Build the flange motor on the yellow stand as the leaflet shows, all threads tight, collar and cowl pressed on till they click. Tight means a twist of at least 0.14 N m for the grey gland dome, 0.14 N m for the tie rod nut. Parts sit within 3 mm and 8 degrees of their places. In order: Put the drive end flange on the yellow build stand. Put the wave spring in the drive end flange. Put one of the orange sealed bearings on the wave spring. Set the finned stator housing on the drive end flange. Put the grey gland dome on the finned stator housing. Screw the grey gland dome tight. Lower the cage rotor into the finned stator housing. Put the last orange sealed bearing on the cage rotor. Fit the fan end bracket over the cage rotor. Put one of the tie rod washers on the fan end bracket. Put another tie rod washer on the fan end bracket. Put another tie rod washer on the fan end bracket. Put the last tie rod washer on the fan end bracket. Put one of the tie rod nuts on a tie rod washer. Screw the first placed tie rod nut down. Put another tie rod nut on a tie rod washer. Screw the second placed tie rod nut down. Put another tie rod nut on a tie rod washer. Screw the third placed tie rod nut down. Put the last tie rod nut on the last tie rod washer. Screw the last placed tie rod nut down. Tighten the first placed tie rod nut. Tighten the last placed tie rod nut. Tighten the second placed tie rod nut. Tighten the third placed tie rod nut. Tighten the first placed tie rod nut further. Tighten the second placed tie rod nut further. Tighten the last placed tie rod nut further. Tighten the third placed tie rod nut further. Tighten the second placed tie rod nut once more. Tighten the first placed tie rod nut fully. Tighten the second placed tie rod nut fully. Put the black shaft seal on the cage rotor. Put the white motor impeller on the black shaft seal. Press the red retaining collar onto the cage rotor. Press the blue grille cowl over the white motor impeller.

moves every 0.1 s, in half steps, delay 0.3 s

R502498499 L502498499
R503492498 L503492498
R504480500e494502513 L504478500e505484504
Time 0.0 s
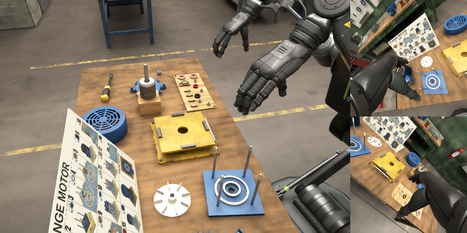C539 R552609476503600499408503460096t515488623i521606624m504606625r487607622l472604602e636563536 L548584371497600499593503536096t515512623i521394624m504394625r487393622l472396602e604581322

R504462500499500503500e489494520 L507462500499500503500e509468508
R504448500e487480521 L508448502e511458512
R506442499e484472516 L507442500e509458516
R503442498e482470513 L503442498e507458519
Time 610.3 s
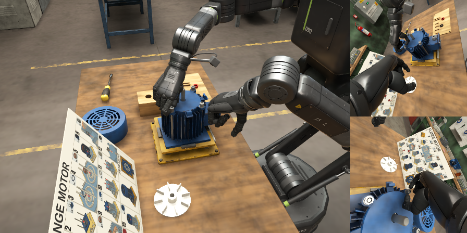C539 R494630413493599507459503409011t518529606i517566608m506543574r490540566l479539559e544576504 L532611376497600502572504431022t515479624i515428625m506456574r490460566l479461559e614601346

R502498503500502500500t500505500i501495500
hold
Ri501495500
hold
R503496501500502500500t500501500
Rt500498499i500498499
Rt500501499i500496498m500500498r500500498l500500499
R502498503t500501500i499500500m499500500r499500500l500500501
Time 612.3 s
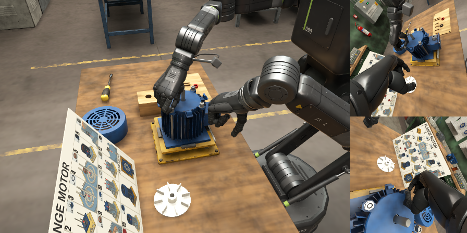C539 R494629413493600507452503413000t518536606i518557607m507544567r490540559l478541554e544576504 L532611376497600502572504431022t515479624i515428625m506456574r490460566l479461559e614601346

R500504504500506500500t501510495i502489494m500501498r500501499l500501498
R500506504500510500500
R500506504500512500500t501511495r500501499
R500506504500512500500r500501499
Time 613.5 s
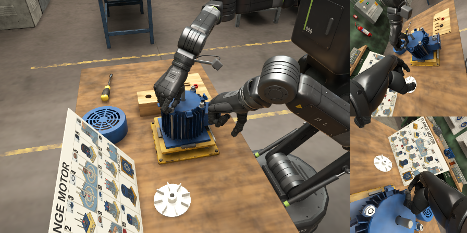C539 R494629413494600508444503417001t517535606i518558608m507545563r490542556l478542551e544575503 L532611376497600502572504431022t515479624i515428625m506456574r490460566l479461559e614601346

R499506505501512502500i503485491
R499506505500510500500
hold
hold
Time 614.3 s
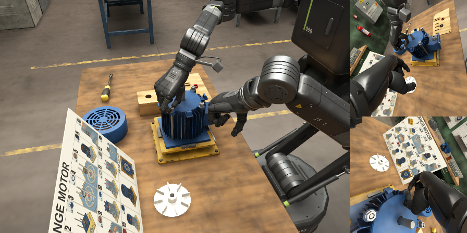C539 R494629413494600508436503423002t517534606i519558608m507545563r489543556l478542551e544574502 L532611376497600502572504431022t515479624i515428625m506456574r490460566l479461559e614601346

hold
hold
R499506505500504500500
R499506505500508500500
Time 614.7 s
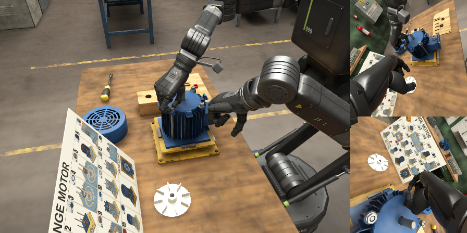C539 R494629413495600508433503425002t517535606i519558608m507545563r489543556l478542551e544574502 L532611376497600502572504431022t515479624i515428625m506456574r490460566l479461559e614601346

R500506507502508499500
R500506507502508499500
Rt504516491
hold
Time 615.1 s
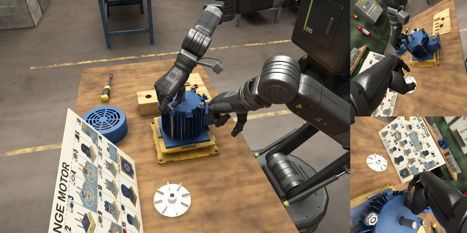C539 R494629413495600508431502427002t516534606i520558608m507545563r489543556l478542551e544574501 L532611376497600502572504431022t515479624i515428625m506456574r490460566l479461559e614601346

hold
R500500504t502509496i500492496
R500494504t499500500i500499500
R500492504t500499500i500501500
R500488504t500498500i501502500
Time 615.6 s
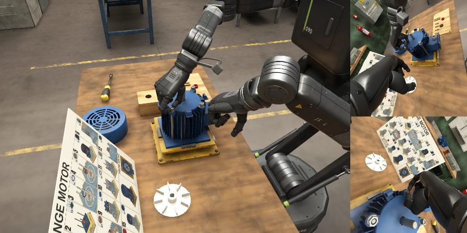C539 R494629413496600509430503429002t516534606i519558608m507545563r489543556l478542551e544574501 L532611376497600502572504431022t515479624i515428625m506456574r490460566l479461559e614601346

R502488503t500497501i500502500
R504488500t500497500i500503500e501488495
Rt500496500i499505500m500499504r500498503l501498502
Rt501498500m500498507r500499503l500499503
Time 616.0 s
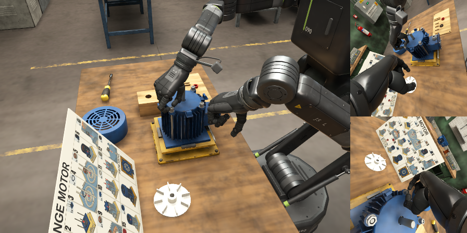C539 R494628414496599509429503429005t516532606i519560608m507545563r489543556l478542551e544573501 L532611377497600502572504431022t515479624i515428625m506456574r490460566l479461559e614601346

Rm500498508r501498506l501498506
Rm500500506l500499504
Ri499500500m500501504
Rr500500502l500500502
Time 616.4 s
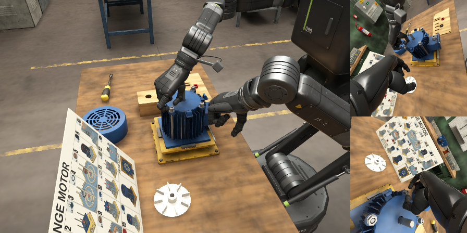C539 R494627413496599509429504429010t516529606i518565608m507543568r489542559l478541553e544572501 L532611376497600502572504431022t515479624i515428625m506456574r490460566l479461559e614601346

Rm499500502r500500502
hold
R502498503m500500501r500500502l500500501
R502498503500492500500
R502498503500480500500
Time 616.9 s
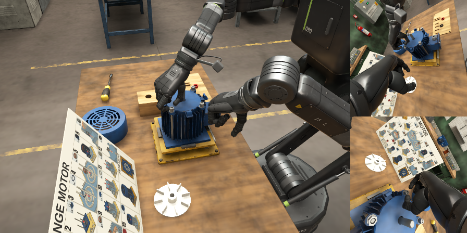C539 R494627413496599509429503429010t517529607i517565608m506543574r490541564l478540558e544572501 L532611376497600502572504431022t515479624i515428625m506456574r490460566l479461559e614601346

R500498504498472501500r500499501l501500501
R500498504498468501500
R502500503500468500500
R503500501500468500500
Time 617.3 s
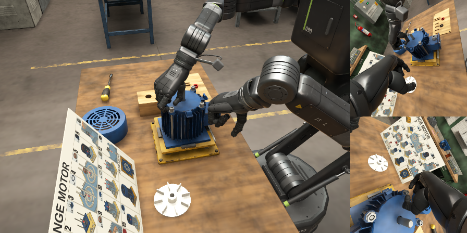C539 R494627413494599509438503421010t517529607i517565608m507544574r490541566l478540559e544573502 L532611376497600502572504431022t515479624i515428625m506456574r490460566l479461559e614601346

R504500502500472500500
R502500503498476501500
hold
hold
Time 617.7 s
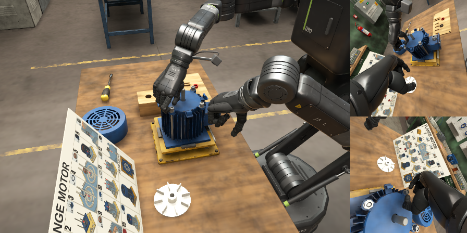C539 R495627413493599507457503410010t517529607i517565608m507544574r490540566l479540560e544575504 L532611376497600502572504431022t515479624i515428625m506456574r490460566l479461559e614601346

R501496502500500500500
hold
hold
R502506503500502500500
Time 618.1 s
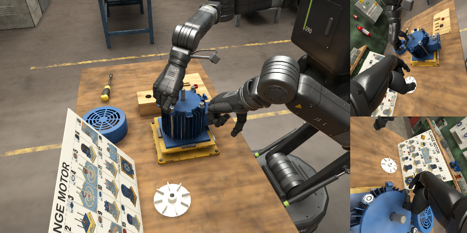C539 R494628413492599506462503407010t517529607i517565608m507544574r490540566l479540560e544576505 L532611376497600502572504431022t515479624i515428625m506456574r490460566l479461559e614601346

R502512503500504500500
R502510503500504500500
R502500503500504500500
hold
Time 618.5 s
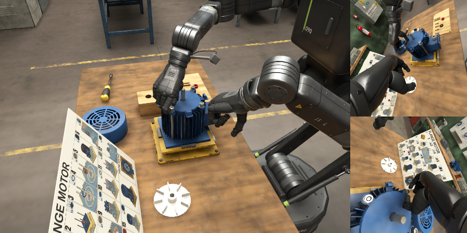C539 R494629413492599506461503408010t517529607i517565608m507544574r490540566l479540560e544576504 L532611376497600502572504431022t515479624i515428625m506456574r490460566l479461559e614601346

hold
hold
hold
hold
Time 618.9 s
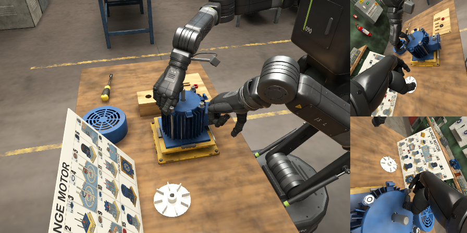C539 R494630414492599507459503409010t517529607i517565608m507544574r490540566l479540560e544577504 L532611376497600502572504431022t515479624i515428625m506456574r490460566l479461559e614601346

hold
R501500502
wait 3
R504496502t501503500i501497500
R504496502500502500500t501505500i501495500
R504498502
Rt500500499i500499499
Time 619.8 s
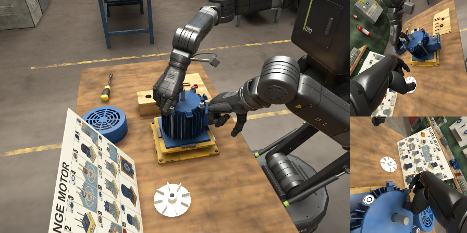C539 R494630413492599507460503409009t517530607i518564608m507544574r490540566l479540560e544577504 L532611376497600502572504431022t515479624i515428625m506456574r490460566l479461559e614601346

R504498502500502500500t500501499i500497498m500500498r500501499l500500499
Rt500502498i500495497m500500497r500500497l500500497
R502498503t500500501i500499500m499500500r499500500l500499500
Rt500499500
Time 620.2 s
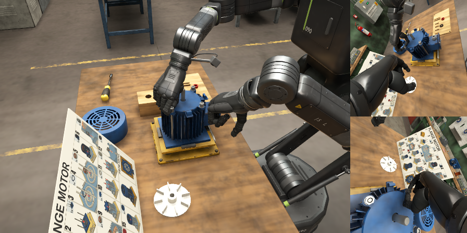C539 R495630413493599507458503409004t518533606i518561608m507544574r490540566l479540560e544577504 L532611376497600502572504431022t515479624i515428625m506456574r490460566l478461559e614601346

Rt500502500i500497499m499500500r500501500l501500500
Rt500504498i500495498m500500497r500500497l501501497
Rr500500497
Rt500503499i501495498m500500497r500500497
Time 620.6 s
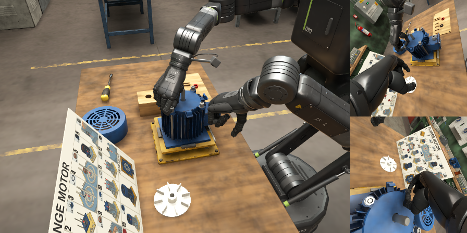C539 R495630413493599507458503409003t518533606i519560608m506544574r490540566l478539559e544577504 L532611376497600502572504431022t515479624i515428625m506456574r490460566l478461559e614601346

Rt500503499i501495497m500500497r500500497l501501498
R504500502500504500500t500506498i501493496m500500497l501501498
R502500503500508500500i501492496m500500497r500500497l500501498
R502502503500510500500m500500497r500500497l500500498
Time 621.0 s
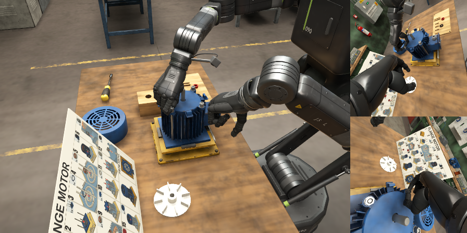C539 R495630413492599507458503409001t518535605i519559608m506544570r490540562l478540556e544577504 L532611376497600502572504431022t515479624i516428625m506456574r490460566l478461559e614601346

R500504504501510502500t501506498m500500497l500501498
Rm500500497r500501498l500501498
R500506504m500500497l501501498
Rt501507498l501500498
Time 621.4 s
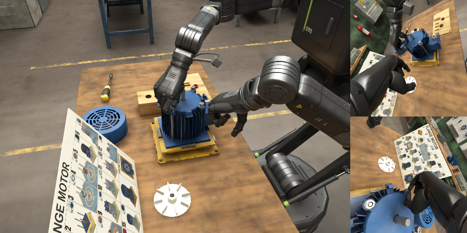C539 R495629413493599507453503412001t517536605i518558607m507544567r490540559l478541554e544576504 L532611376497600502572504431022t515479624i516427625m506456574r490460566l478461559e614601346

Rm500501498r499501499
hold
Rr499501499
Rr500502499
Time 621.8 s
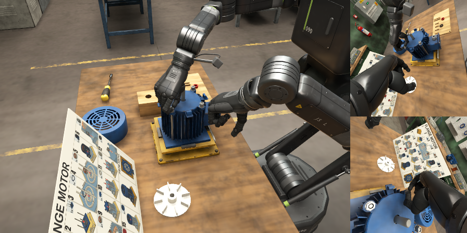C539 R495629413492599507452503412001t517535605i518558607m507544563r491541557l478542551e544576504 L532611376497600502572504431022t515479624i516427625m506456574r490460566l478461559e614601346

hold
hold
R496502509t501504499i501496499m500499502r500500501l500500501e499496498
R495498507t500501500i500500501m500499505r500498504l501499504e499492498
R495496507t500497501i500503501m500499505r500498505
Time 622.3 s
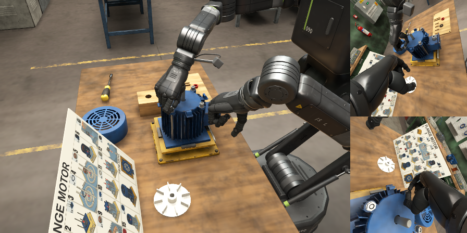C539 R495629412492599507452503412000t518536605i519557606m507545563r490543556l478541551e544576504 L532611376497600502572504431022t515479624i516428625m506456574r490460566l478461559e614601346

R498494508t500494500i499506500m500499505r500499505l501499504
R501490506t500494502i499506500m500499504r500499504l501499503
R504486502t500496500m500500504r500499503l500499503
Rm499500504r499500502l500499503
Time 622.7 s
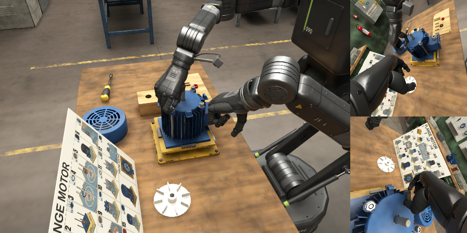C539 R495628413492599508452503412002t518535606i519559608m507544567r491541559l478540554e544575504 L532611376497600502572504431022t515479624i516428625m506456574r490460566l478461559e613601346

Rr499500502
Rm500500502r500500502
Rl501500501
Rm500500501r500500501
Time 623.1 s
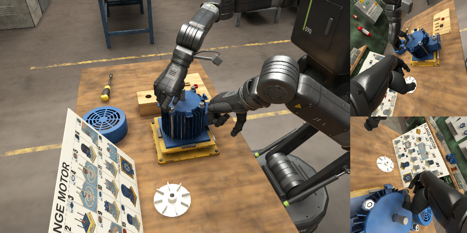C539 R495627413492599508452503413010t518529606i518565608m506543572r490540564l478539558e543574504 L532611376497600502572504431022t515479624i515428625m506456574r490460566l479461559e614601346

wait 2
R499508503499488498500
R498518504499476498500
R499516505
hold
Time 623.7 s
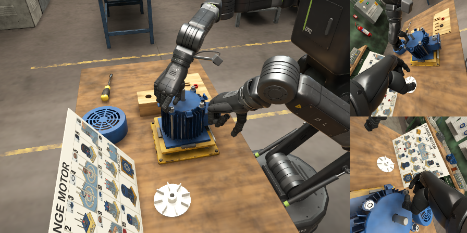C539 R495627413492599508452503413010t518529606i518565608m506543574r490540566l479539559e543574504 L532611376497600502572504431022t515479624i515428625m506456574r490460566l479461559e614601346

R502496503500502500500
hold
hold
hold
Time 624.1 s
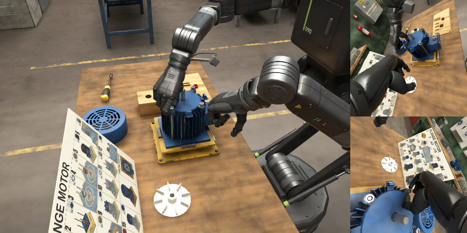C539 R494630413493600507461503408010t518529606i518565608m506543574r490540566l479539559e544577504 L532611376497600502572504431022t515479624i515428625m506456574r490460566l479461559e614601346

hold
R501498502500502500500t499504500i500495500
R503498501500504500500
R503498501500504500500i501495500
R503498501498504501500t500502501
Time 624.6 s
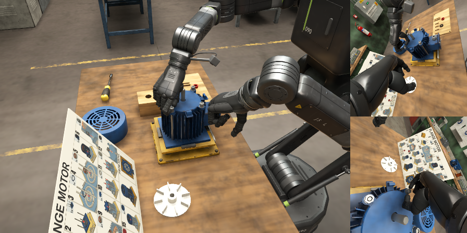C539 R494630414493600507460503408010t518529606i518565608m506543574r490540566l479539559e544576504 L532611376497600502572504431022t515479624i515428625m506456574r490460566l479461559e614601346

R502498503498504501500t500498500
R502498503500506500500t501501499i500496498m500500498r500500498l500500499
Rt500501500i499500500m500501500r500500501l500500501
Rt500502499i500498499m500500499r500500499l501500500
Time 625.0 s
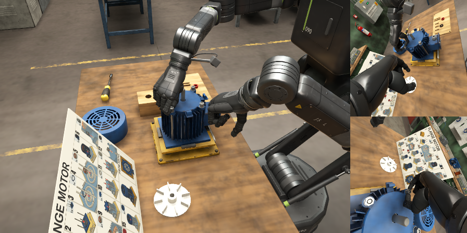C539 R494630413493600506457503410003t517533607i519560608m506543574r490540566l479539559e544576504 L532611376497600502572504431022t515479624i516428625m506456574r490460566l478461559e614601346

Rt501504498i501496498m500500497r500500498l501500498
Rt501504498
Ri500495498m500500497r500500497l501500497
R502500503t500502500i500496499m500500497r500500497l501500497
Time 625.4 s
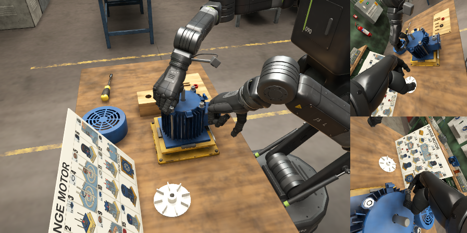C539 R494630413493600507456503410002t518534605i519559607m506544573r490540565l479539559e544576504 L532611376497600502572504431022t515479624i515428625m506456574r490460566l478461559e614601346

Rm500500497r500500497
Rm500500497r500500497l500500498
Rt500501500m500500497r500501498l500501499
Ri501498499m500500499
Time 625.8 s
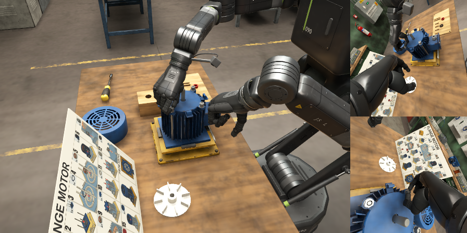C539 R494629413493599507456503410001t518535605i518558607m507544569r490540561l479539556e544576504 L532611376497600502572504431022t515479624i515428625m506456574r490460566l478461559e614601346

Ri500498500m500499501r499501501l500501501
R500500504t499500500m500499503r499500502
R500500504498502501500r500500503l501500502
Ri500498499m499500503r500500503
Rl501499502
Ri500500499
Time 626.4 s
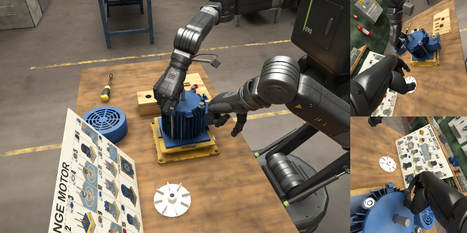C539 R494630413493599507456504410002t518534606i518558608m507544568r490541560l478540555e544576504 L532611376497600502572504431022t515479624i515428625m506456574r490460566l478461559e614601346

R502498503m500500501r500500501
Ri500498499l500500501
Ri500499499m500500501
Rt501501500i501496499m500500499
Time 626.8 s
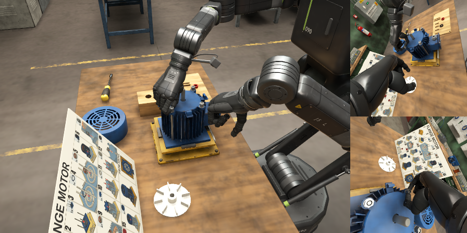C539 R494630413493600507455503411002t517534606i518559608m506544571r490541563l479539557e544576504 L532611376497600502572504431022t515479624i515428625m506456574r490460566l478461559e614601346

R502498503500504500500t501505498i501493497r500500499l500500499
R502500503500508500500t501510496i502488495m500500497r500500497l501501498
R502500503500514500500t502515492i503485491m500500497
R503500505500518500500m500500497r500500497l501501498
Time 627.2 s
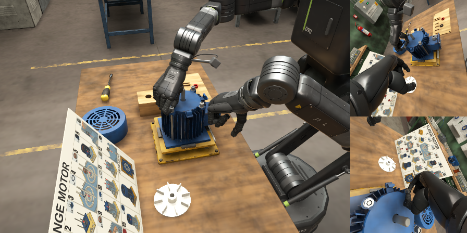C539 R494630413493600507455503411002t517534606i519559608m506544572r490541564l478539558e544576504 L532611376497600502572504431022t515479624i515428625m506456574r490460566l478461559e614601346

R501504506500520500500m500500497r500500497l500500498
R501514509502520499500i502488494m500500497l500500498
R499510505500520500500t501508497i501492497m500500497r500501497l500500498
R500510504502518499500i501492498m500500497l501501498e504494491
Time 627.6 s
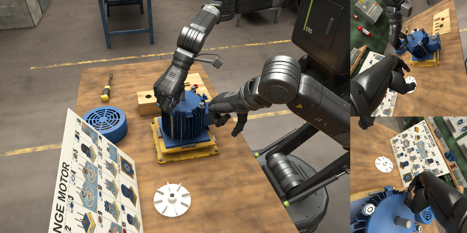C539 R495629413494600507446503416000t518541602i520552604m507544569r490541561l479540556e544575503 L532611376497600502572504431022t515479624i515428625m506456574r490460566l478461559e614601346

R501510506502512499500t501507498m500500497r500501498l501501498
Rt499496505i498503505m499499509r500499508l500499506
Rt500499504i499501504l500498507
Rt501500504
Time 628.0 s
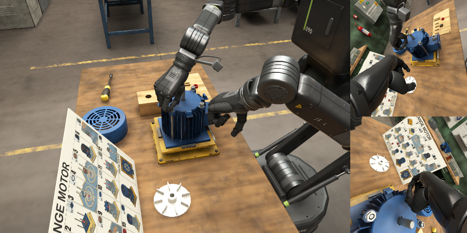C539 R494628413495600507435502424000t517543602i521550603m507545565r490542557l479541553e544573502 L532611376497600502572504431022t515479624i515428625m506456574r490460566l479461559e614601346

hold
R499512505t501491503i498512503
R499506505t501484503i497519503
R499500505t501481503i496521502
R500498504t501484503i496517502
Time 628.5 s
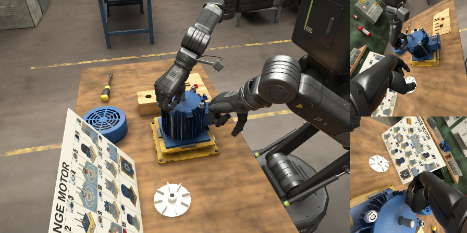C539 R495628413495600507435502424000t517542604i520550606m506543574r490540566l479539560e544573502 L532611376497600502572504431022t515479624i515428625m506456574r490460566l479461559e614601346

R502490503t500496501i499501500
R505484501t500504499i501495500
Ri501493500
R503492501t500504499
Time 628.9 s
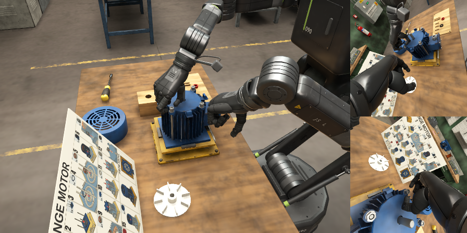C539 R494628414496600508435504424020t518523607i517572608m506544575r490540566l479539560e544573502 L531611376497600502572504431022t515479624i515428625m506456574r490460566l479461559e614601346

hold
hold
hold
hold
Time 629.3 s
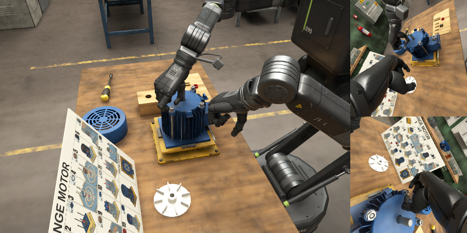C539 R495627414495600508435503424012t518528606i518566608m506543574r490540566l479539560e544572502 L532611376497600502572504431022t515479624i515428625m506456574r490460566l479461559e614601346

R502500503499488503500
R504502502498476504500
R504504502495468503500
R505502501495464503500
